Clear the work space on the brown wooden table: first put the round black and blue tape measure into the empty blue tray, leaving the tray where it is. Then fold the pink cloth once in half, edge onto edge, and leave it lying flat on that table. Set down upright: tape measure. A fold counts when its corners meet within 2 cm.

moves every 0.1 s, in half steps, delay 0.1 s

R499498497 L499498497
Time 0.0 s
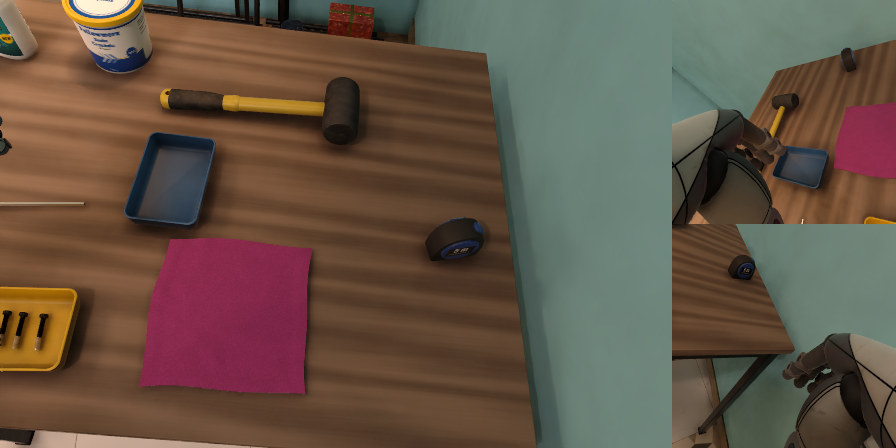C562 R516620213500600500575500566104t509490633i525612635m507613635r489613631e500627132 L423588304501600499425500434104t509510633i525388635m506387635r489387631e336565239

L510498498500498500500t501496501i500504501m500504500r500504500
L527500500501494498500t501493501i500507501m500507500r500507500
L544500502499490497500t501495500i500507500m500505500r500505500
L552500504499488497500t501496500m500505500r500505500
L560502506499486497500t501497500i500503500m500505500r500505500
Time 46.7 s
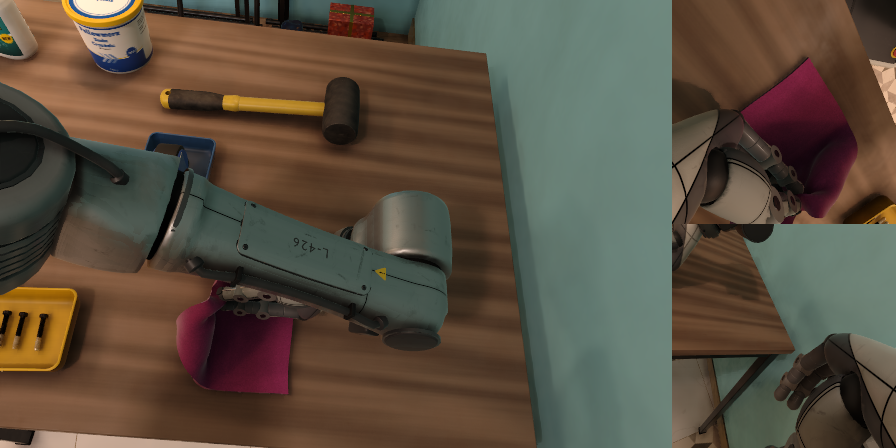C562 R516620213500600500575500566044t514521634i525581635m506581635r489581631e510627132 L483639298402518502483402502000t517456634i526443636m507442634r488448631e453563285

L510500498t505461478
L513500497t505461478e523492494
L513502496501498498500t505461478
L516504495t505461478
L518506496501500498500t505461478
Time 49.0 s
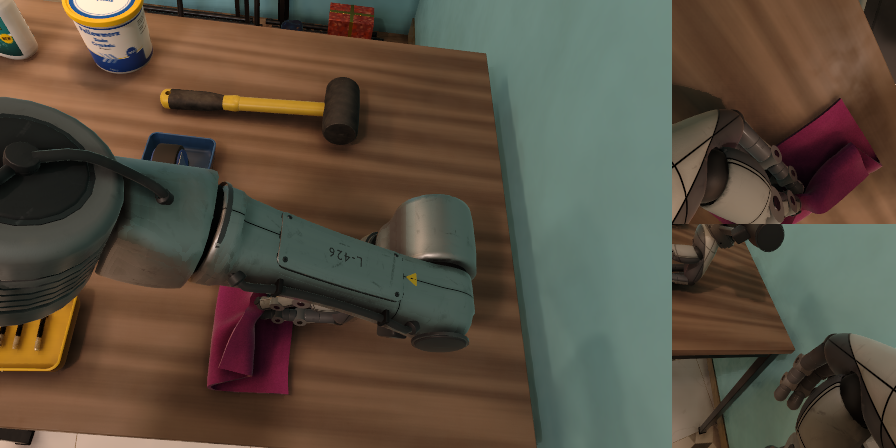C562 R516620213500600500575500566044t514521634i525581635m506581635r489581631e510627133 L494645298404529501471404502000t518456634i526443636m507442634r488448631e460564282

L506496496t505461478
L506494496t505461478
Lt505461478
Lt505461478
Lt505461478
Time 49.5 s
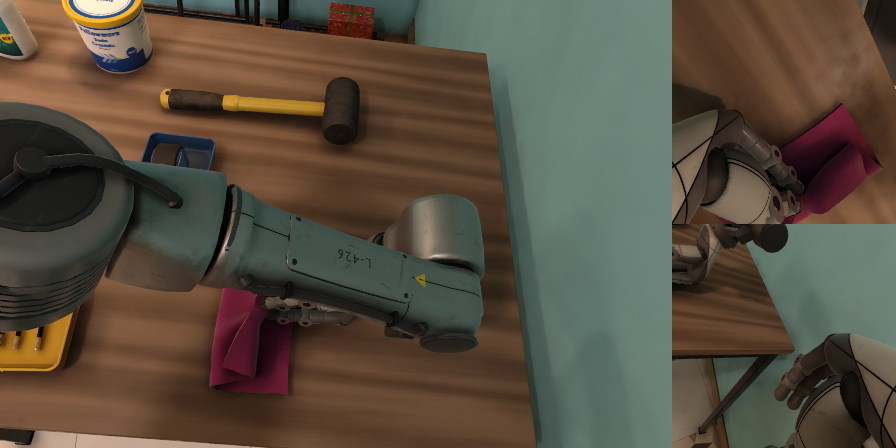C562 R516620213500600500575500566044t514521634i525581635m506581635r489581631e510627133 L495645298404529501471404502000t518456634i526443636m507442634r488448631e461564281

L499498497t505461478
Lt505463479i493524488m499510495
Lt502478489i496512494m499502498r500493501
L499496497t499503498i499494498m500490500r500485501
L497492496t497517500i499483499m500485500r500481500
L497490496t497521501i499483499m501484501r500487499
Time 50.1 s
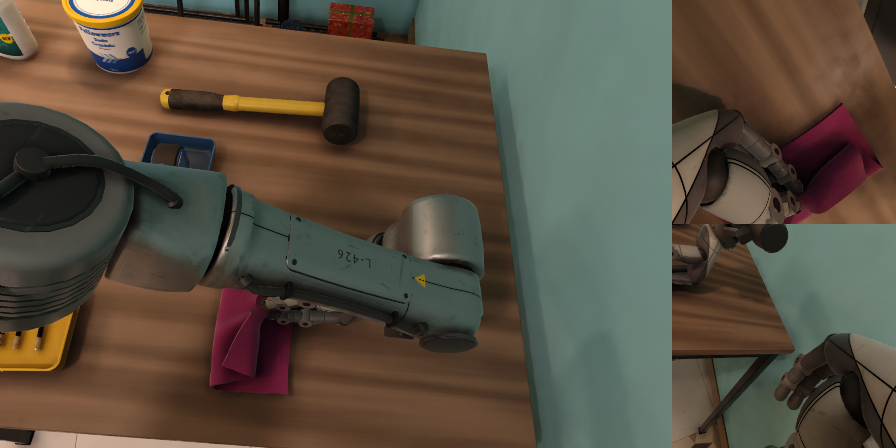C562 R516620213500600500575500566044t514521634i525581635m506581635r489581631e510627133 L495645298404529501471404502000t518455633i526440636m506439634r488442632e461564281

L497492496t497518501i499485500m500486501r500490499
L499494497t499506500i499495500m500489501r500494500
L499494497i500501500m500491501
L504494497m500492501
L513494497
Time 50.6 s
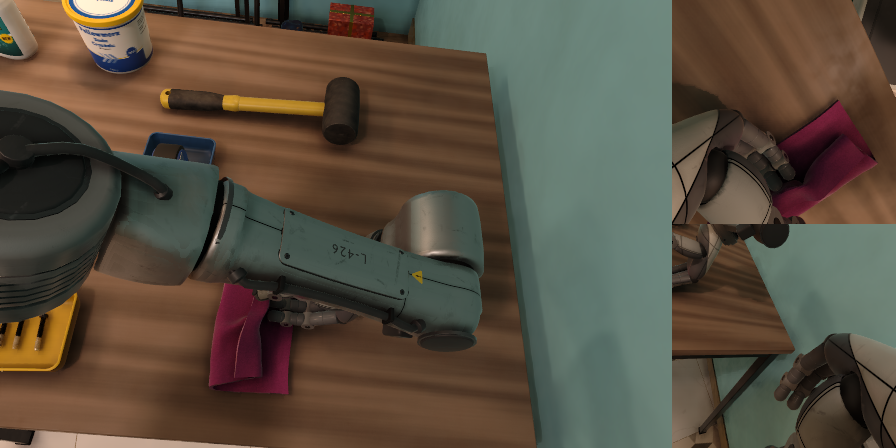C562 R516620213500600500575500566044t514521634i525581635m506581635r489581631e510627133 L494643298405530501470405502035t514475634i524424635m506424635r488425631e460563282

L522492496
L536488496499500493500m500498500e532492485
L547484495500500487500
L552478495501500480500m500503500
L551474497500500478500m500505500
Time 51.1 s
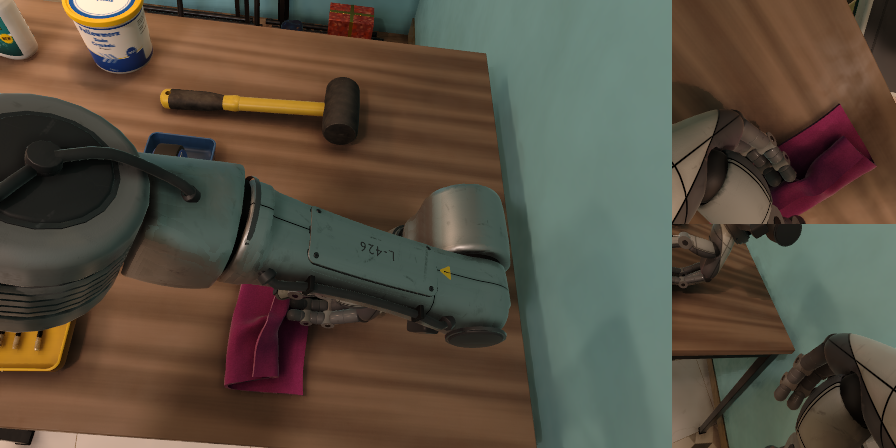C562 R517620213500600500575500566044t514521634i525581635m506581635r489581631e510627132 L503641297406535501465406502036t515474634i525425635m506419635r488425631e465560280

L546472498500500478500m500505500
L533478497500500482500
L522484496499500488500
L513488496499500493500
hold
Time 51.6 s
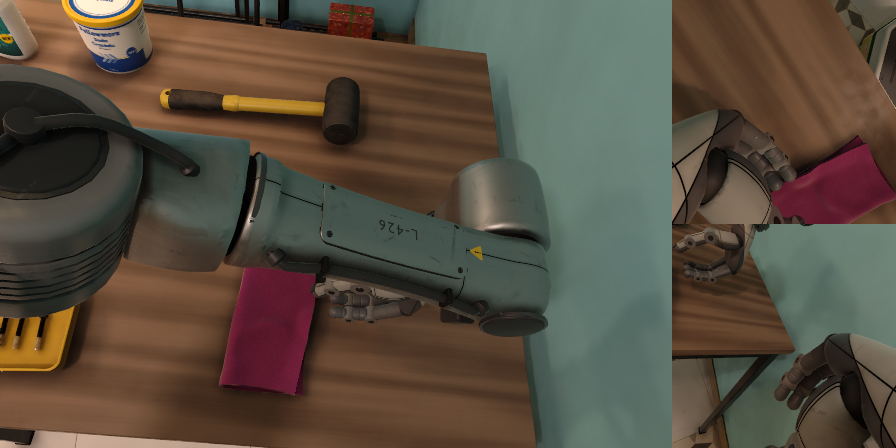C562 R516620213500600500575500566044t514521634i525581635m506581635r489581631e510627132 L513636297413549501451413503033t515474634i525425635m506425635r488425631e465557281

hold
hold
L496486498500498496500t499503500i500496500m500497500r500496500
L492472498501498489500t499506500i500493500m500493500r500493500
L485462499501496485500t498510500i500490500m500490500r500490500
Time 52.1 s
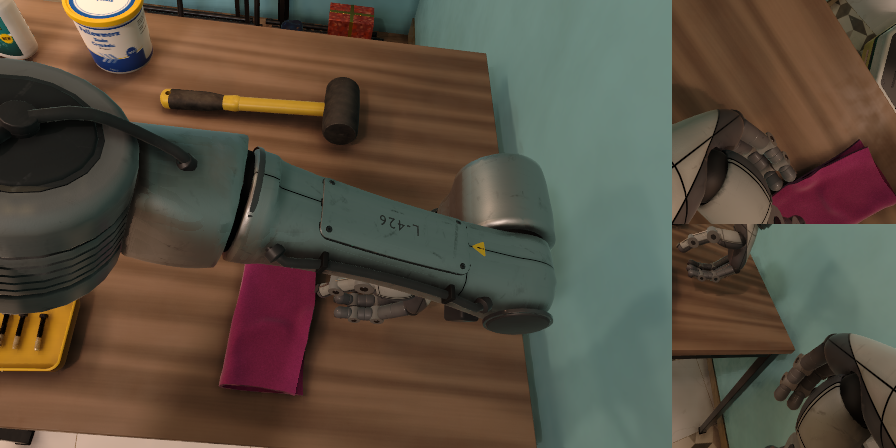C562 R517620213500600500575501566044t514521634i525581635m506581635r489581631e510627132 L514634297415552500448415502036t514475634i525424635m506423635r488423631e461555284

L481458497502496483500t498511500i500489500m500489500r500489500
L479452498501494480500t498511500i500489500m500489500r500489500
L475448496499494479500t498511500i500489500m500489500r500489500
L468446497500494478500t498511500i500489500m500489500r500489500e420462529
L462444496501494476500t498511500i500489500m500489500r500489500
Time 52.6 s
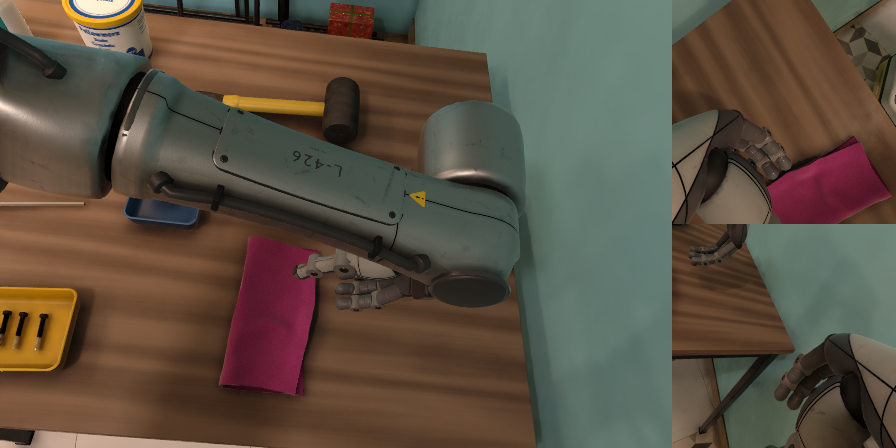C562 R516620213500600500575501566044t514521634i525581635m506581635r489581631e510627132 L509623297425566499434425499069t512491634i525407635m506406635r488406632e443547292

L455444495500492473500t498511500i500489500m500489500r500489500
L452444498501490471500t498511500i500489500m500489500r500489500
L445448499501490471500t498510499i500491500m500490500r500491500
L440450499503488472500i500494500r500494500
L436452499504486471500
